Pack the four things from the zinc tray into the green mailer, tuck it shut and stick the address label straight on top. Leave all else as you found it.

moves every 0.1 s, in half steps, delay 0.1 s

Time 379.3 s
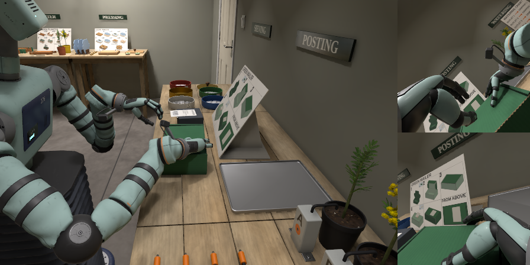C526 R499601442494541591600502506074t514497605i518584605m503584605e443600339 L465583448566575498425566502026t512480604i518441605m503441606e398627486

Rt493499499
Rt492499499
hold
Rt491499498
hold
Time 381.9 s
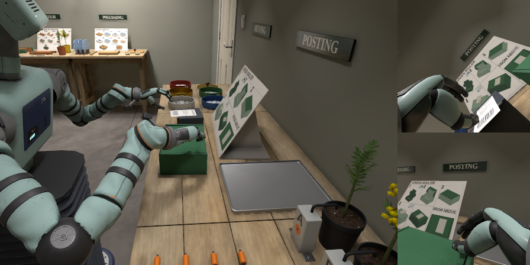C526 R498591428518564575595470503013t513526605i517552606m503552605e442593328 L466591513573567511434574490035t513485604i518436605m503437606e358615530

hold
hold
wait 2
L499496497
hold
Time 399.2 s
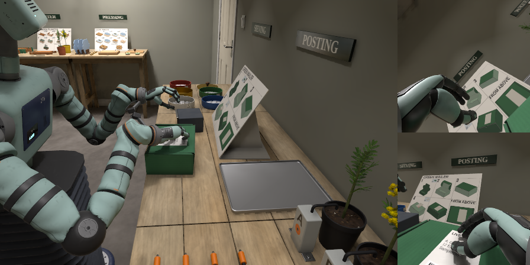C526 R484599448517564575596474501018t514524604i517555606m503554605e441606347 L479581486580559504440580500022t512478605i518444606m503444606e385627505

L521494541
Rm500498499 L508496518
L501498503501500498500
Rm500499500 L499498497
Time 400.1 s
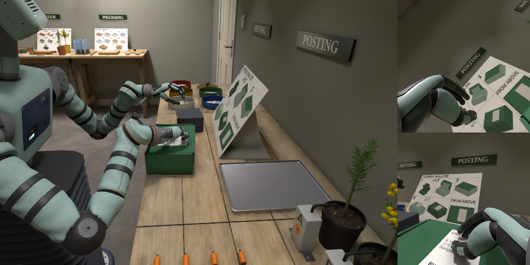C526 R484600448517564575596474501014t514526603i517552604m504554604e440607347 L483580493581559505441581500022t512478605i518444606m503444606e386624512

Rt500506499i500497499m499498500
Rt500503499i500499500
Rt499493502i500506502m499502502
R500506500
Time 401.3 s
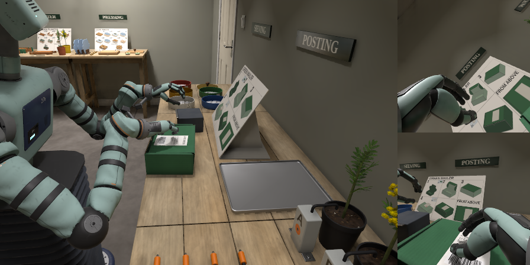C526 R473596452516565574597475501026t513520604i517558605m503559606e439609353 L483580493581559505441581500022t512478605i518444606m503444606e385624512

R498520499
R501516498
R499510497
hold
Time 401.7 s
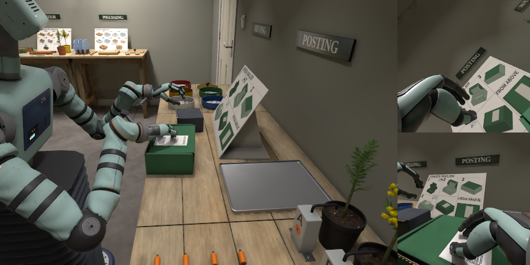C526 R473600452516565575597476501024t515522604i517558605m503559606e438611353 L483580493581559505441581500022t512478605i518444606m503444606e385624512

R499494497t496498501
R501482489m500498500
R499486468t496498500
R496500448t499500500e494496449
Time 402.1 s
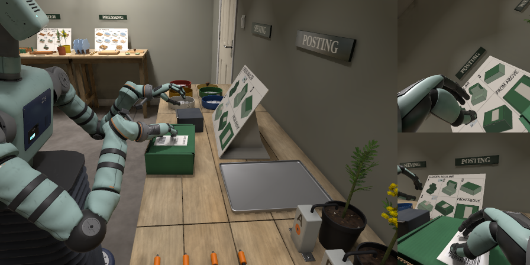C526 R473598450516565574597476501025t512520605i517558605m504558606e438611352 L483580493581559504441581500022t512478605i518444606m503444606e385624512

R497510460t501500500e491498457
R497518485e491502479
R499516497
R500510500t496498500
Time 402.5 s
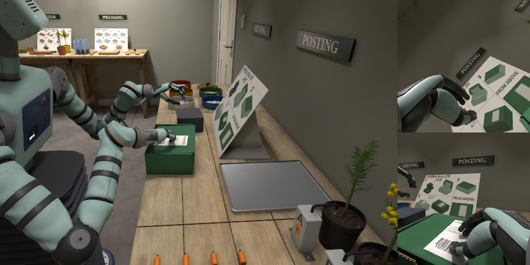C526 R472600444516564575597475501023t516523604i517558605m504559606e436611344 L483580493581559505441581500022t512478605i518444606m503444606e385624512

R503494499
R503478490t494496500
R505458462
R505448432t499499500
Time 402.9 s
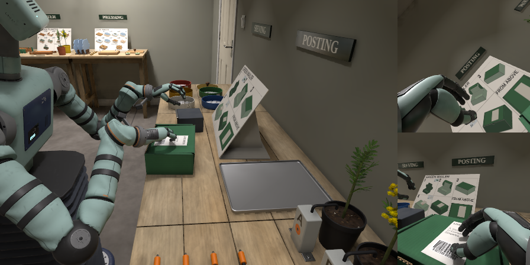C526 R473597442516565574597476501025t512520604i517558605m504558606e436610344 L483580493581559504441581500022t512478605i518444606m503444606e386624512

R508446413t501501500e501456421
R512446406e497446408
R515448406e487442407
R515452408
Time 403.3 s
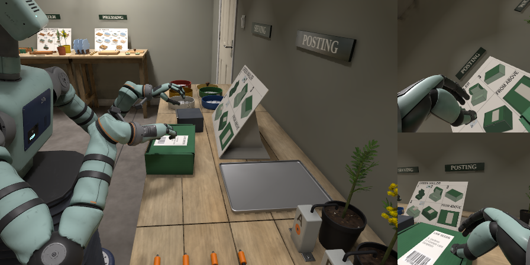C526 R476586423516565574597475501025t512520604i517558605m504558606e437601328 L483580493581559504441581500022t512478605i518444606m503444606e385624512

R511460424t501500500
R505472444
R502484471
hold
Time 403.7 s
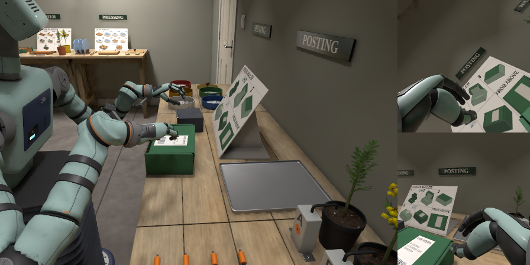C526 R478579408516565574597476501025t513521604i517558605m504558606e431591312 L483580493581559505441581500022t512478605i518444606m503444606e385624512

R500498500
hold
R496496498t500498500i500502500m500503500 L497494501t500501500i500498500m500498500
R496488491t500492500i500508500m500509500 L498486508t500507500i500492500m500492500
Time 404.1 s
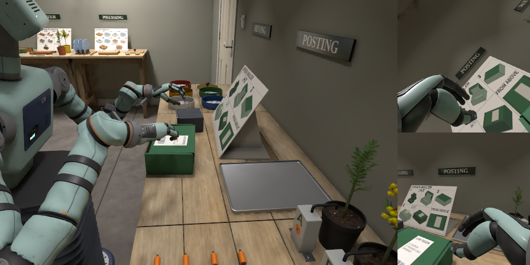C526 R478579408516565574597476501025t513520604i517558605m504558606e430590311 L483580493581559505441581500022t512478605i518444606m503444606e385624512

R499478481t500487500i500513500m500514500 L499476520t500512500i500487500m500487500
R498466470t500483500i500516500m500515500 L500464534t500516500i500484500m500485500
R497458460t500486500i500513500m500513500 L499456545t500516500i500485500m500485500
R497454455 L497454548
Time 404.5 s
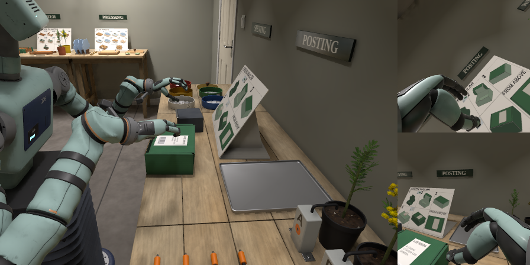C526 R478574402516565574597476501055t513506605i518574606m504573606e429585307 L483574498581559504441581500051t512492605i518428606m503429606e387621516

R500454454 L496454546
R501462464 L498462533i500499499
R499474477 L498474521
R499486488 L499484511
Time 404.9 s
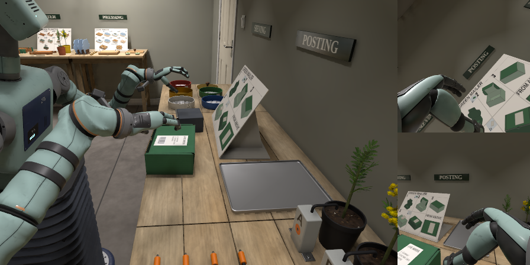C526 R478565394516565574597476501066t513500605i518579606m504579606e423576299 L483566507581559504441581500066t512500605i518422605m503422606e389614525

hold
hold
hold
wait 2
L496498500
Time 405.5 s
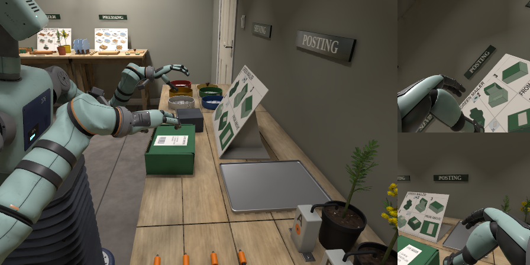C526 R478564393516565574597476501066t513500605i518579606m504579606e422574298 L483565507581559505441581500066t512500605i518422605m503422606e390613526

L495496502
hold
hold
hold
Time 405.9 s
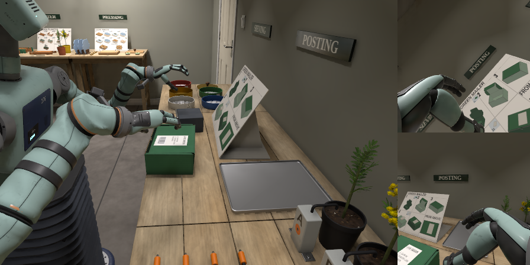C526 R478565393516565574597476501066t513500605i518579606m504579606e422574298 L483565508581559505441581500066t512500605i518422605m503422606e389613526

hold
hold
hold
hold
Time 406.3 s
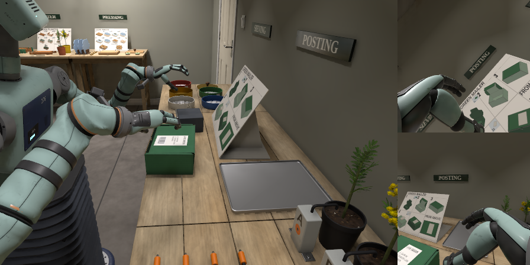C526 R478565393516565574597476501066t513500605i518579606m504579606e422574298 L483565508581559505441581500066t512500605i518422605m503422606e389613526

hold
hold
hold
hold
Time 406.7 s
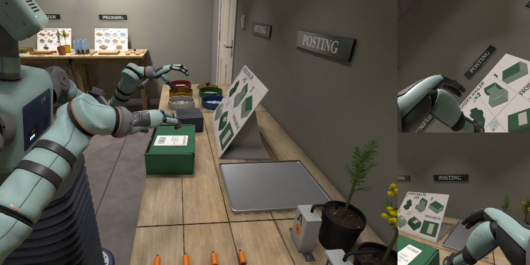C526 R478565393516565574597476501066t513500605i518579606m504579606e422574298 L483565508581559505441581500066t512500605i518422605m503422606e389613526

done
